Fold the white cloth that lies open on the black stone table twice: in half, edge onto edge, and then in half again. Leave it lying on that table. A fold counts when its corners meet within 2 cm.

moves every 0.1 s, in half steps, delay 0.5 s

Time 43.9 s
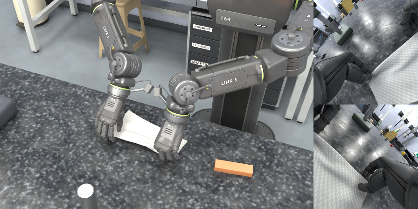C544 R468705428499600499454499411027t512520604i517559605m503559605r489560602l477561592e458633517 L504702408509598515550482585000t513468605i518458606m504459606r489462603l477460592e584646445

Rt501500500 L496466499491498506500
L494464501490498507500
L496466499490498507500
Rt502500500 L497472500
Rt502500501 L497480500495500504500
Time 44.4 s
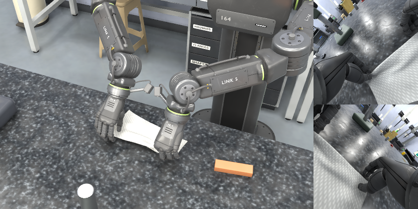C544 R468705428499600500454499411027t512520604i517559605m503559605r489560602l477561592e458633517 L504701407508599513550484585000t513468605i518458606m504459606r489462603l477460592e585645444

L500488500496500502500
hold
hold
hold
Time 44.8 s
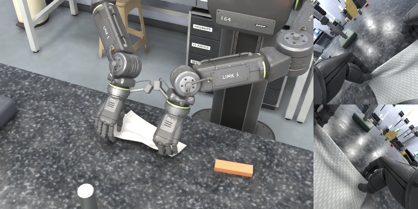C544 R468705428499600500454499411027t512520604i517559605m503559605r489560602l477561592e458633517 L503695407504600508550491586000t513468605i518458606m504459606r489462603l477460592e586644443

L502498501
Rt502499500
hold
L500498500
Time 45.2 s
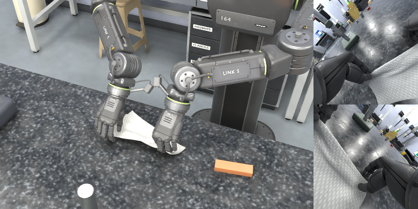C544 R468705428499600500454499411027t512520605i517559605m503559605r489560602l477561592e458633517 L502693407503600506550493586000t513468605i518458606m504459606r489462603l477460592e587643443

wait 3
R504504501499488502500t503499500
R506504499499476502500
R508504499500466500500
R508504499500460500500t503499501
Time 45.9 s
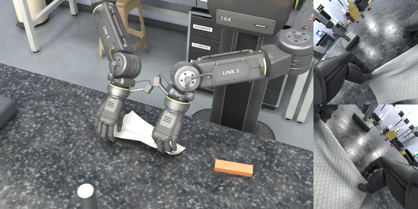C544 R468705428499600500454499411027t512519604i517559605m503559605r489560602l477561592e458633517 L502693407503600506550493586000t513468605i518458606m504459606r489462603l477460592e586643443

R508504499498458499500
R507504500498458499500
R507506500498468499500t502500501
hold
